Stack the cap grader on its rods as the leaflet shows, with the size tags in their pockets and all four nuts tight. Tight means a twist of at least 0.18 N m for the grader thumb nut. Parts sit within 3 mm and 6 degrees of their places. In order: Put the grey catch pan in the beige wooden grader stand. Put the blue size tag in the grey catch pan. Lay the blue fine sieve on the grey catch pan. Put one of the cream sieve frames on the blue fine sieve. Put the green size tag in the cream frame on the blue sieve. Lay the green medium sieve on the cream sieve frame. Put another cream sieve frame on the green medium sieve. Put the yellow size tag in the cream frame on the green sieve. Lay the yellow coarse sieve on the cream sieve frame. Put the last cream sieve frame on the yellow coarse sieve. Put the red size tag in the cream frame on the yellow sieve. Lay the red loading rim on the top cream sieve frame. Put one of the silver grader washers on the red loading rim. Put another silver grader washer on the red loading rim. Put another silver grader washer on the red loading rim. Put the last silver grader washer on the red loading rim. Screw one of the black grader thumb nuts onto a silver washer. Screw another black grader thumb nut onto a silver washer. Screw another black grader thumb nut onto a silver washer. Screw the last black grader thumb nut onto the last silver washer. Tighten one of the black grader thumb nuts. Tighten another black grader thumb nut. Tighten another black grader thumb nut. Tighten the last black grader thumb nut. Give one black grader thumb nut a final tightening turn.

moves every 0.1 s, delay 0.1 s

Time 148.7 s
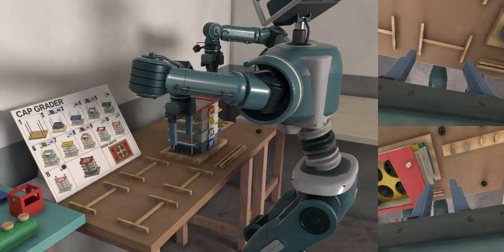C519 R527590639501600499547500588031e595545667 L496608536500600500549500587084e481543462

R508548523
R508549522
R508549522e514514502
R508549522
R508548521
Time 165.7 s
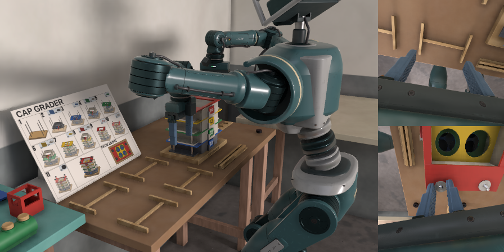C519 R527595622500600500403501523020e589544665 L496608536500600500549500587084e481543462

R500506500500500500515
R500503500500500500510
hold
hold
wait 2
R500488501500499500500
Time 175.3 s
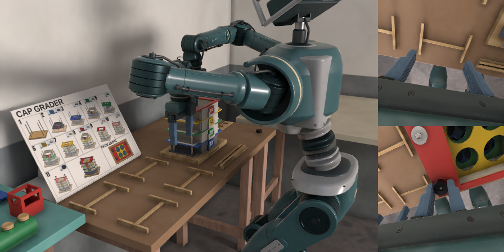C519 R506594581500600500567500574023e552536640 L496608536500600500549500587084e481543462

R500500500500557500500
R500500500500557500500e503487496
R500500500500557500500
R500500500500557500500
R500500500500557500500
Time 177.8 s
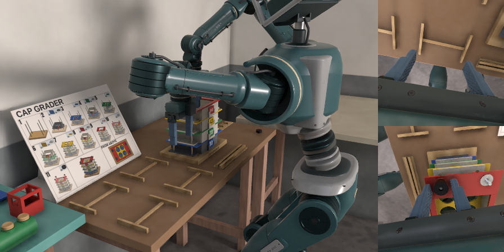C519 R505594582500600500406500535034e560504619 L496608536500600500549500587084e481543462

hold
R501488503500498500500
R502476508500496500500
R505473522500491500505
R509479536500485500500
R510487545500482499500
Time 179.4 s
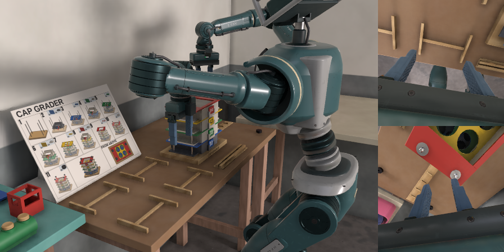C519 R517588636499600500409500459036e588520656 L496608536500600500549500587084e481543462

R510535540500483500500e514533518
R509540538501485500500
R508541536501485500500
R508542535500486500500e509530511
R509543534500486500500
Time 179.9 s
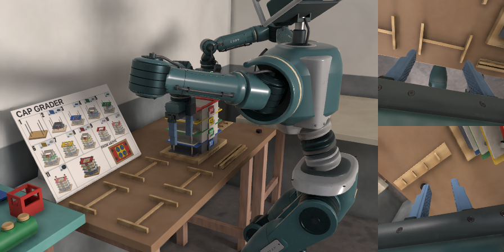C519 R522608657500600500425500434036e595535664 L496608536500600500549500587084e481543462

R509544535500486500500
R508542535501485500500
R508541534501486501500
R508540532500487501500
R507533527500489500500
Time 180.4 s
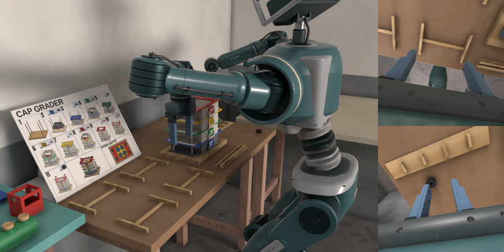C519 R527630674500600500444500417036e597548668 L496608536500600500549500587084e481543462

R505523519501492500500
R502511510501496501500
hold
hold
hold
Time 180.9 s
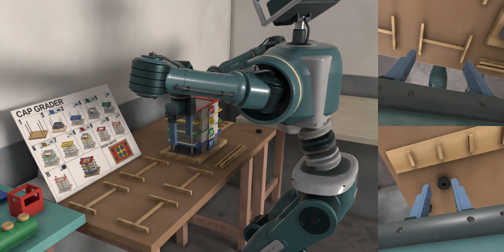C519 R528638681499600500452500412036e597554668 L496608536500600500549500587084e481543462

hold
hold
R499500499
hold
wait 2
R497506500
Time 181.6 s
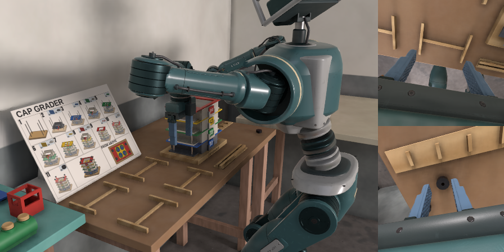C519 R528638681499600500452500412036e596553668 L496608536500600500549500587084e481543462

R495511500
R496513499
R499512500500499500500
R500510500
R500507500500500500500
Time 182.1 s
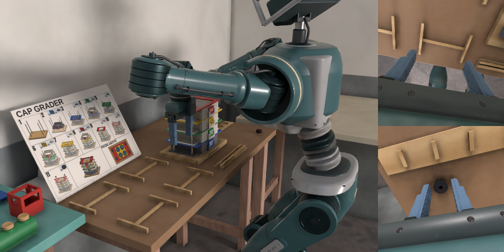C519 R527644681500600500453500412036e594556668 L496608536500600500549500587084e481543462

R500503500
R500501500
hold
R500500500500500500483
hold
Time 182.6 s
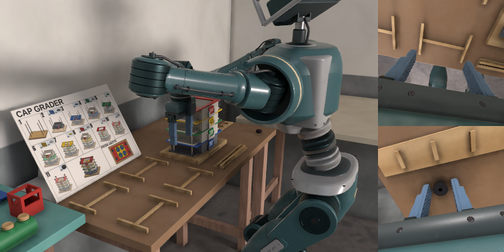C519 R527645681499600500452500412031e593557668 L496608536500600500549500587084e481543462

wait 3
R500500500500500500494
hold
hold
R499489498500495500500
R497476494500488500500
R492464484500473500500e501481499
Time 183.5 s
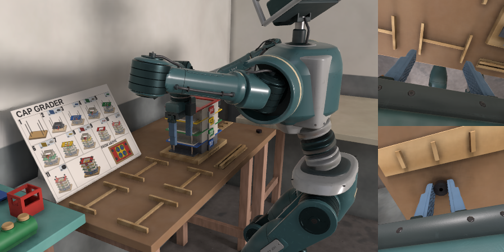C519 R527644681500600500455500411023e594556668 L496608536500600500549500587084e481543462

R488460474500458499500e498481498
R485456468500449499500e496481497
R486456467500447500500
R486456467499447500500
R486456467499447500500
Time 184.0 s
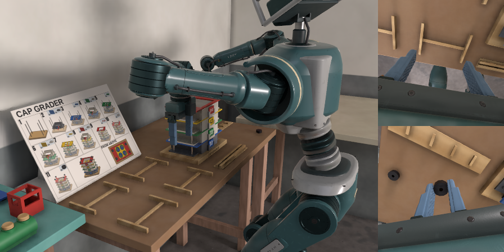C519 R520620666499600500535501406023e593545666 L496608536500600500549500587084e481543462

R485456468500447499500
R485456468500446500500e486483493
R485458465499446500500e484481491
R485461463500445500500
R483467460500444500500
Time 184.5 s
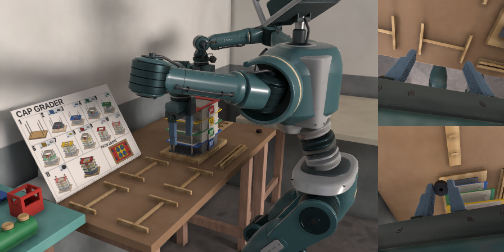C519 R513598648500600499597500476023e586537663 L496608536500600500549500587084e481543462

R481472457500443500500
R478480453500444500500e468491484
R477487450500444500500e465493481
R477494449500445500500e465497480
R478498449500446500500e464501478
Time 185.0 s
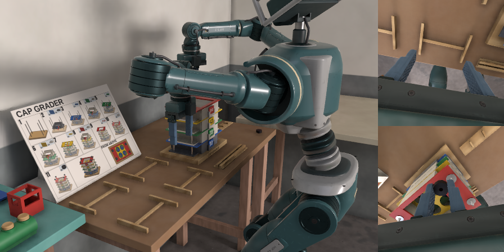C519 R503586625500600500571500571023e569533654 L496608536500600500549500587084e481543462

R478499449500446500500e465502476
R477500449500446500500e464503472
R478502450499448500500e466505471
R480504454499453500500
R486509468500466501500
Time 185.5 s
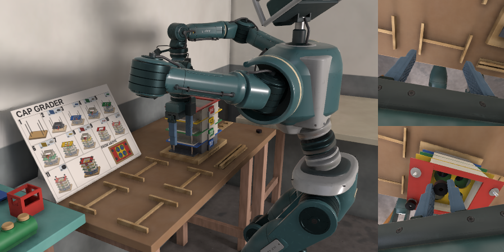C519 R492586601501600500491500600023e554534642 L496608536500600500549500587084e481543462

R492512482500481501500
R496509493500492500500
hold
hold
hold
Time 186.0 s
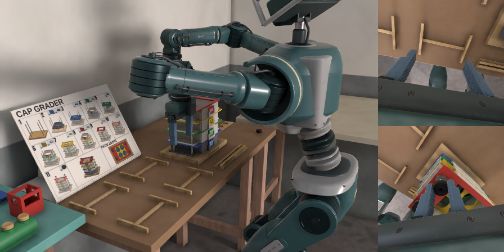C519 R488590591501600500458500591023e547537636 L496608536500600500549500587084e481543462

hold
hold
R501500501
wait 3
R499502499
R499504499
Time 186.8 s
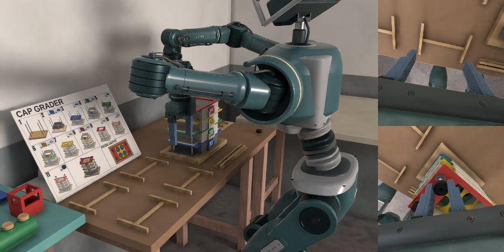C519 R488590592501600500458500591023e548537636 L496608536500600500549500587084e481543462

R499506499
R500506499
R500506500
R500505500
hold
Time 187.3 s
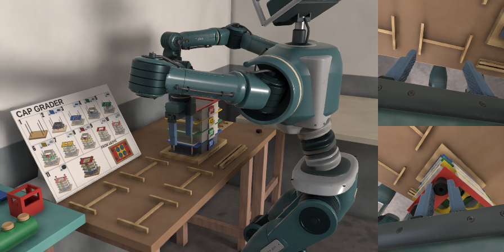C519 R488593591501600500458500591023e547538636 L496608536500600500549500587084e481543462

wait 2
R500502500
R501504500499504500500
R501504500499523500500
R500501500500543500500
R500501500500554500500e501490497
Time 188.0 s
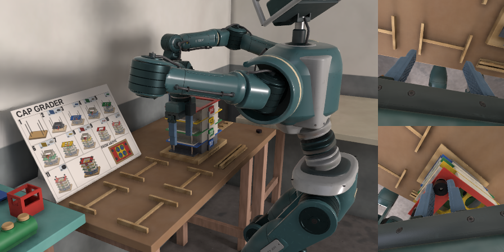C519 R488594591500600500471500596023e547539637 L496608536500600500549500587084e481543462

R500501500500557500500
R500501500500557500500
R501501500500557500500
R501501500500557500500
R501501500500557500500
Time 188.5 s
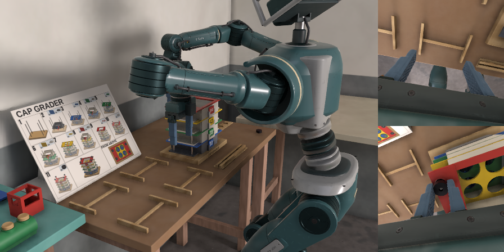C519 R488594591500600500565500576023e548535636 L496608536500600500549500587084e481543462

R501501500500557500500e502489496
R501501500500557500500
R501501500500557499500
R501501500499557500500
R501501500500557500500e502488494
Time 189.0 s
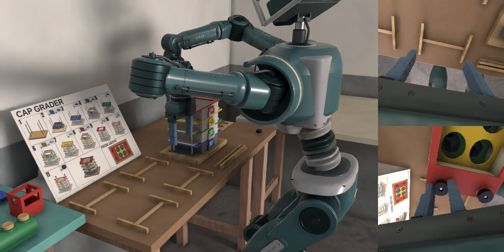C519 R488594591500600500599500484023e549530634 L496608536500600500549500587084e481543462

R501501500500557499500
R501501500500557499500
R501501500500557500500
R501501500500557500500e502486491
R501501500500557499500
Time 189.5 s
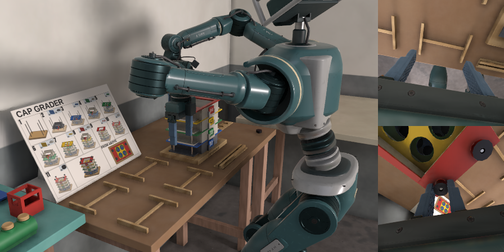C519 R488594590499600500537500407023e550524631 L496608536500600500549500587084e481543462

R501501499500557499500
R501501499500557500500
R501501499500557500500e502486487
R501501499499557499500
R501501499499557499500
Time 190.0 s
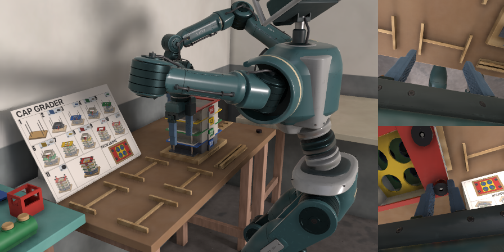C519 R487594591499600501431500427023e551516624 L496608536500600500549500587084e481543462

R501501499500557500500
R501501499500557500500e501493491
R501501499500557500500e500499498
R500501499500557499500
R500501499499553499514
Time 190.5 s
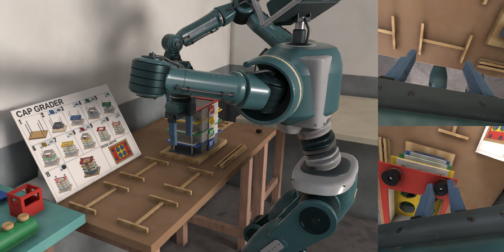C519 R487594591499600501401499512023e552513620 L496608536500600500549500587084e481543462

R500501499500534500511
R500500500500513500500
hold
hold
hold
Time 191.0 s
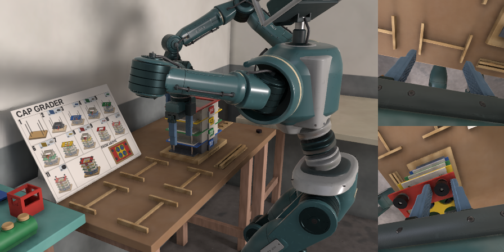C519 R488595591500600500419500559034e552511617 L496608536500600500549500587084e481543462

R502488501500499500500
R505477504500497500500
R515475511500491500505
R525480517500485500500
R529486521500482500497
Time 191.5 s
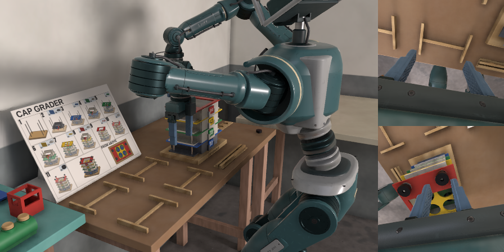C519 R490588593500600500416500554039e556508619 L496608536500600500549500587084e481543462

R530491521500481500500
R529496522500481500500
R529498522500481500500e526505532
R529499522500482499500e526511535
R529500522500482499500
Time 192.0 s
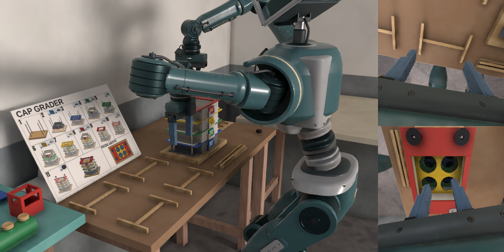C519 R507583605499600500402500519036e574506638 L496608536500600500549500587084e481543462

R529501522500481500500
R529500522501481500500
R529500522501482499500
R529501521500482499500e531515523
R529503521500482500500e531523526
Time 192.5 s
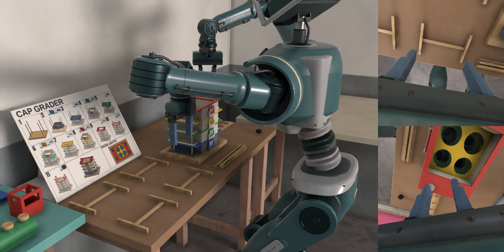C519 R522583617500600500401500486036e590512650 L496608536500600500549500587084e481543462

R529506522500482500500
R529510522500482500500
R530515520500481499500e532527519
R531520520500481499500e532534519
R531525521500482500500e534536516
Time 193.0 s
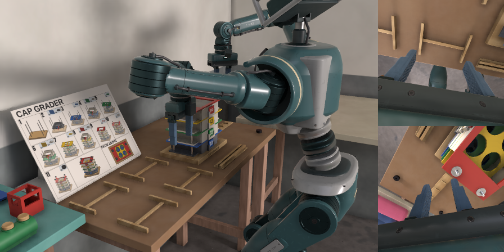C519 R536587627499600500410499457036e604522660 L496608536500600500549500587084e481543462

R532531521500482500500e536541513
R532536521501482500500e536543509
R532539521501482500500e539546505
R532539520500482500500e540541499
R532539519500482499500e539539495
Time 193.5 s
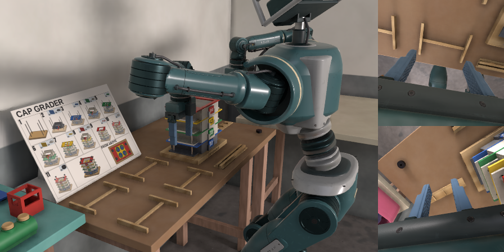C519 R553604638499600500429499429036e623544666 L496608536500600500549500587084e481543462

R531539519501482500500
R532540520501482500500
R532539520500481500500
R531538520500482500500
R529536519500483500500e527510483
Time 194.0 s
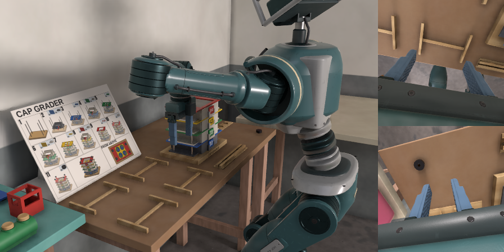C519 R569625648499600500456499410036e644561660 L496608536500600500549500587084e481543462

R524529515501486500500e519502487
R518521511501490500500e513499491
R509511506500494500500e507501495
R503503502500498500500
hold
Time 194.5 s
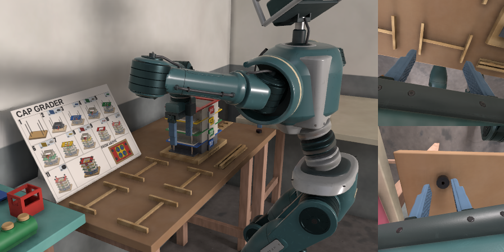C519 R581638655499600500477500403036e654564654 L496608536500600500549500587084e481543462

hold
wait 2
R499500500
hold
R499501500
hold
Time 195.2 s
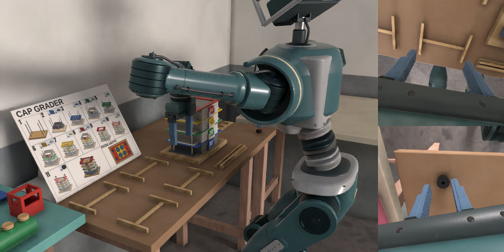C519 R580638655499600500477500403036e653564654 L496608536500600500549500587084e481543462

hold
hold
R498506498
R497511497
R498513498
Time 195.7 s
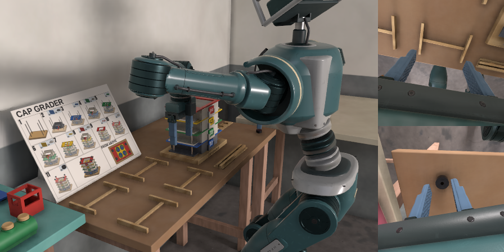C519 R580640654500600500477500403036e653564654 L496608536500600500549500587084e481543462

R500512499
R500510500
R500507500
hold
R500501500
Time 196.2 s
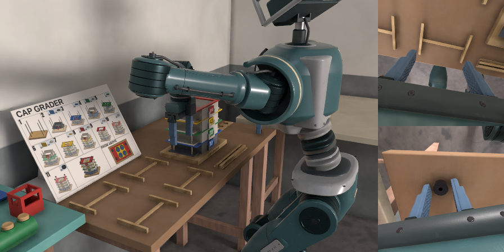C519 R579645654499600500477500403036e650563656 L496608536500600500549500587084e481543462

hold
R500500500500500500484
hold
hold
hold
hold
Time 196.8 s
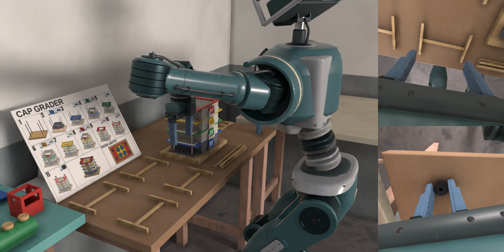C519 R579645654499600500477500403025e650563656 L496608536500600500549500587084e481543462

R500500500500500500492
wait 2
R498489499500496500500
R494478498500489500500
R485468495500473500500
R477463492500458500500
R472460491500449500500
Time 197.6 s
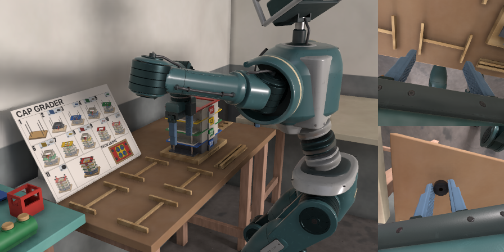C519 R574633652499600500513500401025e648562658 L496608536500600500549500587084e481543462

R472460491500447500500
R472459491500446500500
R472460490500446499500
R471460490500446500500
R472461490500446500500e467483510
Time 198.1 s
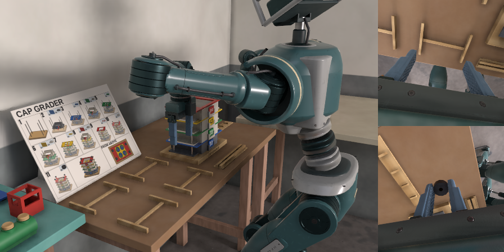C519 R560612647500600500589500455025e632556665 L496608536500600500549500587084e481543462

R471462490500446500500e465478508
R469465490500447500500
R466470489500447500500
R463474488500446500500
R460480487500446500500
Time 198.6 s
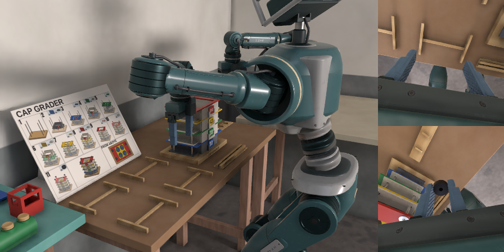C519 R543594642500600500587500548025e612546668 L496608536500600500549500587084e481543462

R458485487500446500500e454485497
R456490486500446500500e453487494
R454493485500446500500e452490491
R454495484500448500500
R456496485500452501500
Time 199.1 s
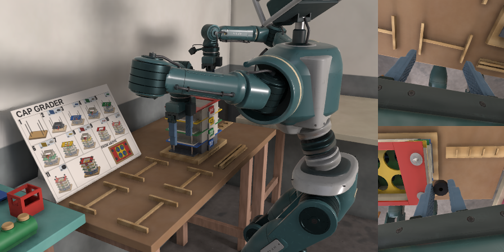C519 R522589635501600500518500598025e592541665 L496608536500600500549500587084e481543462

R468502490500465501500
R482507495500479501500
R493507498500491501500
hold
R500501500500500500500
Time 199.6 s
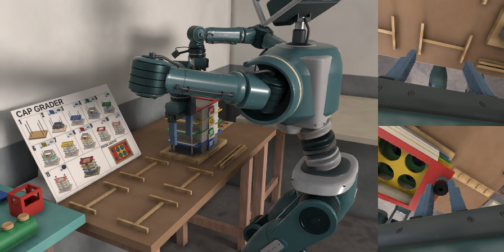C519 R510590631500600500474500596025e578542661 L496608536500600500549500587084e481543462

hold
hold
R501502501
R501505502
R501507502
R500507501
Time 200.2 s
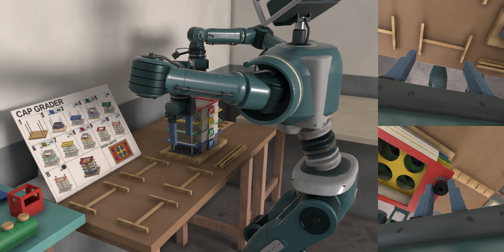C519 R510592632501600500474500597025e579543662 L496608536500600500549500587084e481543462

R500504500
hold
hold
R500502500
R500504500500503500500
R500504500500523500500
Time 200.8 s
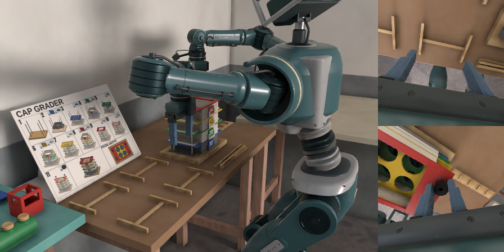C519 R510594632501600500474500597025e579543662 L496608536500600500549500587084e481543462

R500501500500544500500e501494499
R500501500500556500500
R500501500500558500500
R500501500500558500500
R500501500500557500500e501494499
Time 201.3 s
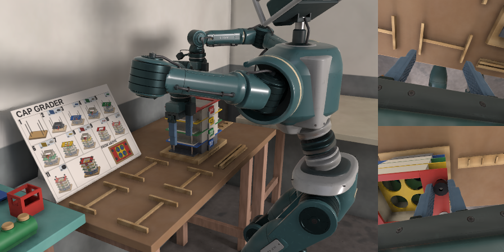C519 R511594631500600500545500589025e579542662 L496608536500600500549500587084e481543462

R500501501500557500500
R500501501500558500500
R500501501500558500500e501493498
R500501501500558500500
R500501501500558500500
